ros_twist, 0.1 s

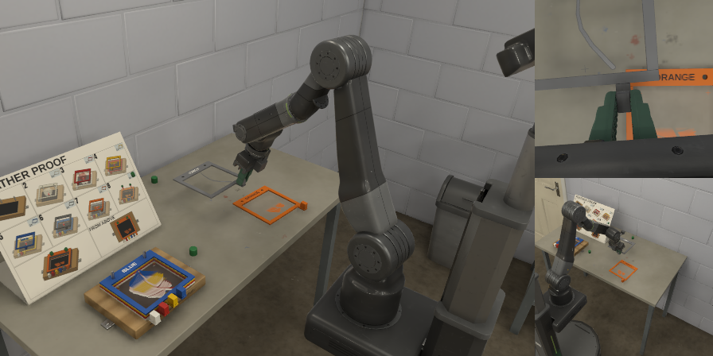R 564 -134 114, 36 -2 -93, -3 -100 0, 13. Base. Camera -179 876 863, 47 -72 -51, -82 -57 6

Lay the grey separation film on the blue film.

twist: {linear: {x: -0.088, y: 0.218, z: 0.010}, angular: {x: 0.00, y: 0.00, z: 0.00}}
gripper: {position: 0.000}
cmd_vel: {linear: {x: 0.000, y: 0.000}, angular: {z: 0.00}}
